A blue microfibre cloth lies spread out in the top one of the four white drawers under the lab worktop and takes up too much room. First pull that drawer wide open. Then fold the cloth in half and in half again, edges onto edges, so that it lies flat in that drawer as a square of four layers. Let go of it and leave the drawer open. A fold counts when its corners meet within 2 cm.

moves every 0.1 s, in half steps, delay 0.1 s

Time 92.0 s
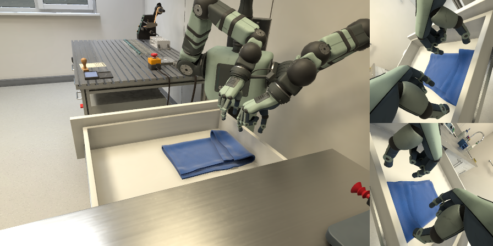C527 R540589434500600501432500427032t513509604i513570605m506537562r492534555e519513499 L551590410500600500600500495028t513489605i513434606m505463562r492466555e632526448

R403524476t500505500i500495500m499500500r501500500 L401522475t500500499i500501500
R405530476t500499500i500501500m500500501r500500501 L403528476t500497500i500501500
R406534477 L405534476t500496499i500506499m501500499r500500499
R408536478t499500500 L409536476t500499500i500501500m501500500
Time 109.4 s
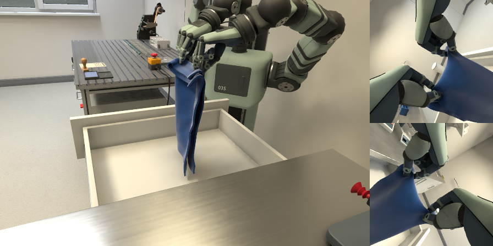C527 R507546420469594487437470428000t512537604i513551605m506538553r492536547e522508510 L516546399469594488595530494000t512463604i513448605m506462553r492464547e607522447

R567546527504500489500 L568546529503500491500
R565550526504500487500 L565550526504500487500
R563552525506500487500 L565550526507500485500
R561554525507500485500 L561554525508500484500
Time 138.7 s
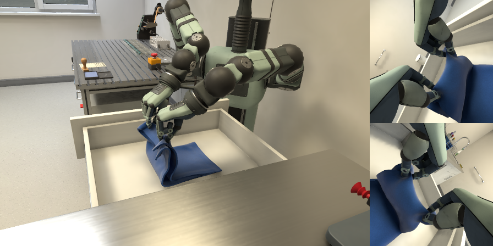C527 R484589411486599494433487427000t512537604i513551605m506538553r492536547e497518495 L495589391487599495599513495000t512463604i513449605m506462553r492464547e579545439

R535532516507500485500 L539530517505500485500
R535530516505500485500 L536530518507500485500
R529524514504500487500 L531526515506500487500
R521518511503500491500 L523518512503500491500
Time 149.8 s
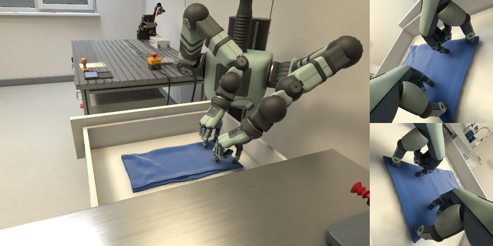C527 R529613428500600500433500426024t512514604i513565605m505536562r492534555e513522488 L537613404500600500600500496024t513486605i513436605m505464562r492467556e617537436

R499508504 L499508502
R499506502 L499508502
R499506502 L499508502
Ri499499500 Lt500499500
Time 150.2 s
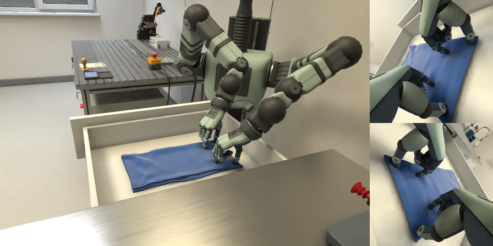C527 R529614429500600499433500426024t512514604i513565605m505536562r492534555e513523487 L537614404500600500600500496024t512487605i513436605m505464562r492467556e617537436

R497506501t500504500i499497500 Lt500496500i500503500
Rt501505500i500496500 L499508502t500495500i500504500
R497506501i500496500 Li500504500
R496506501i500495500 L497508501t500495500i500504500
R496506499t500504500 L497510501t501495500i500505500
Rt500504500i500495500 L497508501
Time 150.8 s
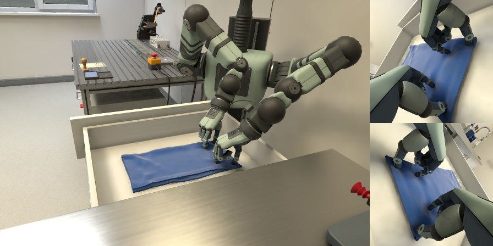C527 R528614428500600499433500426020t512517604i513563605m505536562r492534555e513523487 L537614404500600500600500496021t512485605i513438605m505464562r492467556e617538436

R497506501t500504500i500495500 L497508501t501495500i500505500
R497506501t500505500i500495500 Lt500494500i500505500
R496506501i500494500 L497508501i500506500
Rt500505500i500494500 Lt500494500i500506500
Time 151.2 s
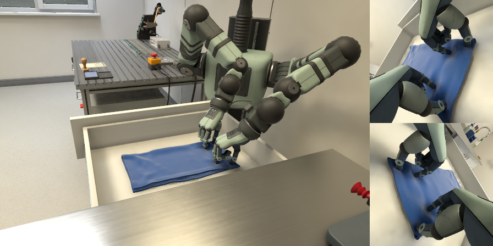C527 R528614428500600499433500426017t512519605i512560606m505536562r492534555e513523487 L536614404500600500600500496017t512482605i513441606m505464562r492467556e616538435

R497506501t501505500i501493500 Lt500494500i500507500
R497506501t501505500i501492500 L499508502t501494499i501508499
R497508501t501505500i501492499 Lt501493499i501509499
Rt500505500i500491499 Lt501493499i501509499
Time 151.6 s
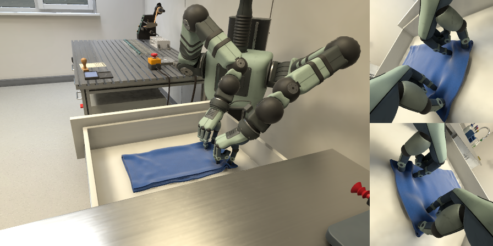C527 R527613427500600499433499426011t512523605i513556606m505536562r492534555e513523487 L536614404500600500600500496010t512477605i513446606m505464562r492467556e616538435

Rt500505500i500496499 Lt500495500i500502499
R499506504t501506499 L502510501t500496500
Rt500506499 Lt500495500i500501499
Rt500506499 Lt500494500
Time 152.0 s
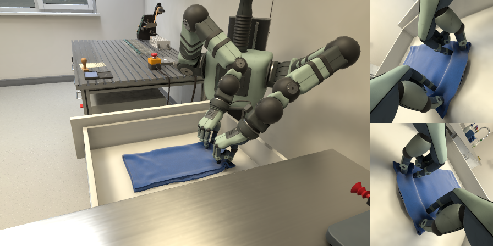C527 R527613427500600499433499426005t512527605i513552606m505537562r492534555e512523487 L535614404500600500600500496005t513473605i513448606m505464562r492467556e616538435

Rt500505500 Lt501492498i501509498
Lt502477490i504524490m500500498r500500498
Rt500505500 Lt504466481i507535480m500500497
Rt500506499 L502508501t505465479i508536477r500500497
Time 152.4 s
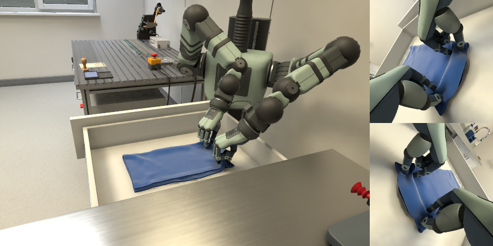C527 R527613427500600499433499426002t512530605i513553606m505537562r492534555e512523487 L535614404500600500600500496000t513469604i513450605m505463562r492467555e616538435

Rt501508497i501491497 Lt505467480m500500497
Rt503522490i504476490m500500498r500500498 Lm500500497r500500498
Rt505533481i507466481m500500497 Lr500500498
Rt506535478i508464478r500500497 Lm500500497r500500498
Rm500500497 Lr500500498
R499506504r500500498 Lm500500497r500500498
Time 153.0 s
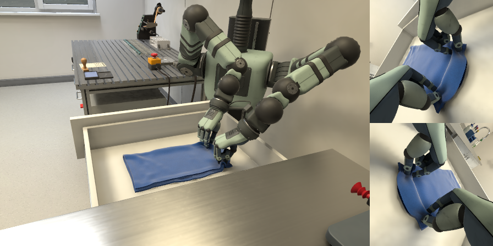C527 R527614427500600499433499426000t512534604i513549605m505537560r492534553e512523487 L535614404500600500600500496000t513466603i513452605m505463556r492466551e616538435

Rm500500497r500500498 Lr500500498
Rr500500498 Lm500500498r500499498
Rm500500497r500500498 Lm500499498
Rr500500498 Lr500499499
Rm500500498r500501498 Lr500499499
R501494504m500500498r500501498 L504494501
R505476504 L506478502r500499499
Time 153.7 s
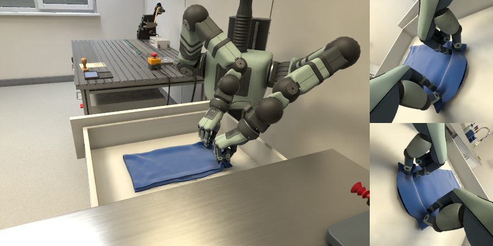C527 R527614427500600499433499426000t512534604i513549605m505537555r492534549e512523487 L535614404499600500600501496000t513466603i513451605m505462553r492465548e616538435

R507456504m500501498r500501499 L507458504r500499499
R509442505r500501499 L508442507
R506446506 L506444508t505467479
R505460504t506535478i508466478 L503460505
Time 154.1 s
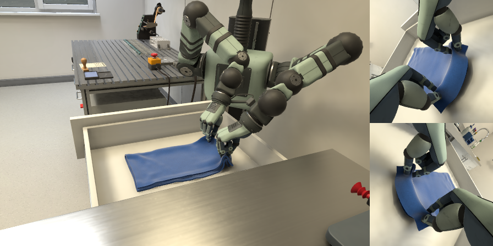C527 R529606427500600500433500426000t512534604i513549605m505538553r492536547e513520490 L537607405500600500600500496000t513466603i513452605m505462553r492464547e618534438

R501478503 L501478503
hold
Li508535477
hold
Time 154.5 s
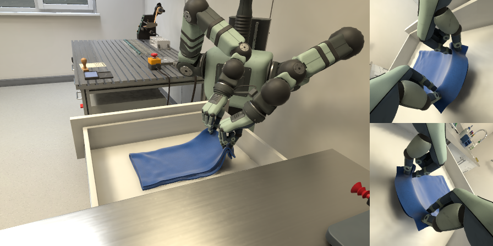C527 R529601428500600500433500426000t512534604i513549605m505538553r492536547e513517493 L538601405500600500600500496000t513466603i513452605m505462553r492464547e619532440

R499498502 L499496504
R503482503 L504480506
R511460506 L510458508
R518436510500502500500 L518434510
R521422513 L521420511500502500500
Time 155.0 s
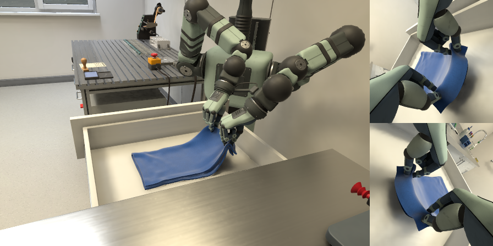C527 R530597428500600500433500426000t512534604i513549605m505538553r492536547e514516495 L538597405500600500600500496000t513466603i513452605m505462553r492464547e620530441

R519428513 L520426511
R514446509 L514446509
R507470504 L507470504
L501488503
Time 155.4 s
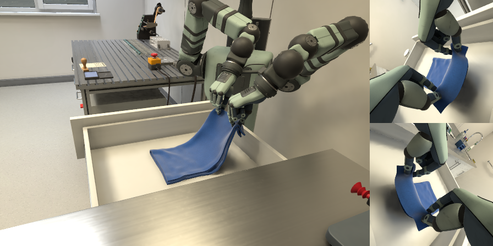C527 R535583430500600500432500426000t512534604i513549605m505538553r492536547e517512501 L543583407500600500600500495000t513466603i513452605m505462553r492464547e624525447

hold
hold
hold
R484500497 L485502499
R465504490 L469506492
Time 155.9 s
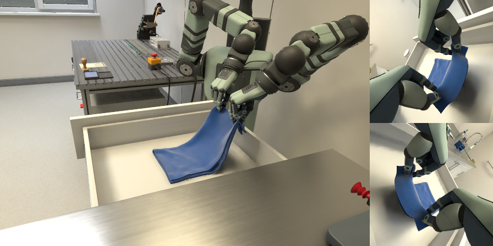C527 R535582430500600500432500426000t512534604i513549605m505538553r492536547e518511502 L543582407500600500600500495000t513466603i513452605m505462553r492464547e624524447

R444512485 L450512485
R434520482 L439518481
R435530480 L439530481
R439540481 L444540483
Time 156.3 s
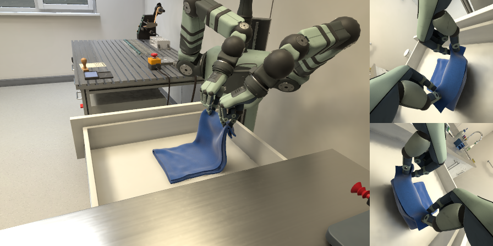C527 R525584427500600500432500426000t512534604i513549605m505538553r492536547e511512500 L534584404500600500600500495000t513466603i513452605m505462553r492464547e615526444

R448546485 L454548487
R458546488 L461548489
R469538492 L471538492
R478526497 L480524496
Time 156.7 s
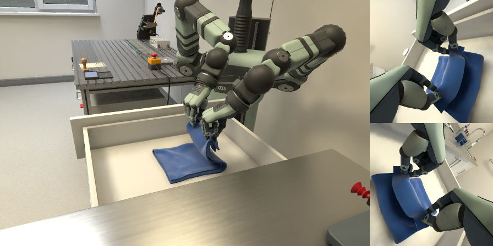C527 R514593423500600500432500426000t512534604i513549605m505538553r492536547e504515496 L524594401500600500600500495000t513466603i513452605m505462553r492464547e605531439

R489512501 L490512499
R497504501
hold
hold
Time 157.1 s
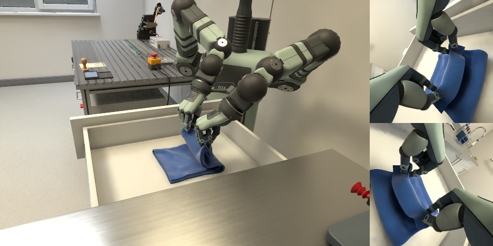C527 R511597422500600500432500426000t512534604i513549605m505538553r492536547e502517495 L521597400500600500600500495000t513466603i513452605m505462553r492464547e602533438

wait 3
R488508498 L488508498498498499500
R475518494 L475518492
R470530490 L470530490
R473538491 L473538491
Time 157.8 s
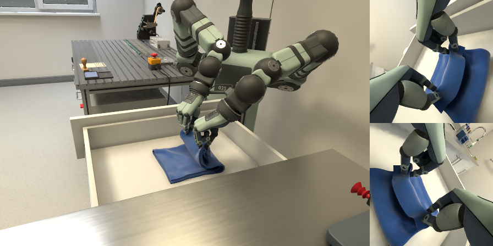C527 R509599421500600500432500426000t512534604i513549605m505538553r492536547e501518494 L519599399500600499600500496000t513466603i513452605m505462553r492464547e599535438

R483536494e482524479 L482536496
R488528498 L490526499
R494514500 L494514500
hold
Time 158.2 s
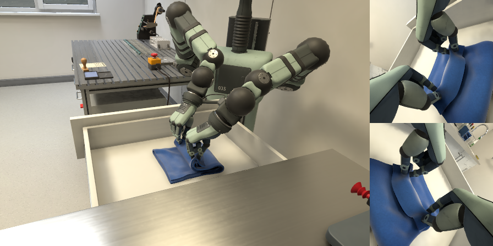C527 R505606419500600500432500426000t512534604i513549605m505538553r492536547e498522490 L514606397500600499600500496000t513466603i513452605m505462553r492464547e595539436

hold
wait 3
L502498501
hold
hold
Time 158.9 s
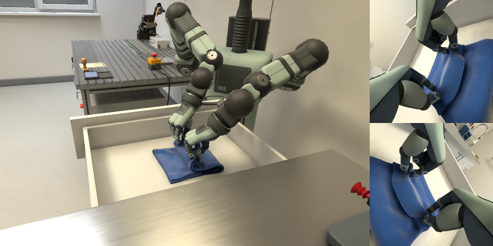C527 R504607419500600500432500426000t512534604i513549605m505538553r492536547e498522490 L514607397500600499600500496000t513466603i513452605m505462553r492464547e594540436

hold
Rt505530482i507470482m500500501 Lt504471484i506531481m500500501r500500501
Rt502510495i503488495m500500503r500499503 Lt501491496i502512494m500500502r500501504
Rt500483501i500512500m500497506r500500506 Lt500517501i500487500m500501505r500502507
Rt500474500i499521500m500499508r500500506 Lt500526501i499478500m500501508r500501506
Rt499472500i497524500r500499505 Lt500528500i499475500r500501505
Rt500482500i499516500m500501504r500499503 Lt500517500i500485500
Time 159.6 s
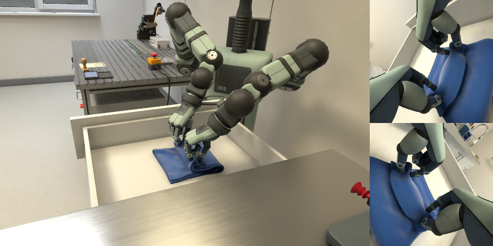C527 R504607419500600500432500426011t513523605i514557605m505536558r492535552e498522490 L514607397500600499600500496012t513477604i513443605m506463557r492466552e595540436

Rt500494500i500505500r500499502 Lt500506500i500496500m500500502
Ri500499500 Lt500499500r500500501
Rt500502500i500498500
Lt500499500i500501500
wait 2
